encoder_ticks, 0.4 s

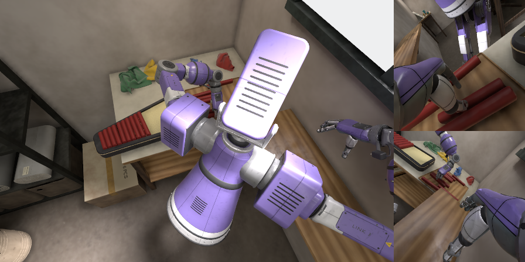R joints 69 93 -16 124 125 -79 -24, 331 -270 372, 0 0 -100, 47 88 0, 96, tips 15 -12 123, 21 106 124, 4 106 125, -13 107 122. L joints 102 60 -105 92 121 -73 -109, 387 258 57, 0 1 -100, 63 78 1, 18, tips 15 -24 124, 15 -70 126, 6 -44 74, -10 -40 66. Torso joints 454. Base. Camera -229 -63 1006, 41 30 -86, 60 -80 0
2835,3109,1867,3464,3473,1147,1780,96,15,-12,123,21,106,124,4,106,125,-13,107,122,3205,2734,855,3094,3426,1213,809,18,15,-24,124,15,-70,126,6,-44,74,-10,-40,66,454,0,0,2048

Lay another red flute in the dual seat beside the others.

2835,3109,1867,3465,3473,1147,1780,96,15,-12,123,21,106,124,4,106,125,-13,107,122,3191,2728,856,3078,3424,1219,796,18,15,-25,124,15,-69,125,6,-44,74,-10,-40,66,454,0,0,2048
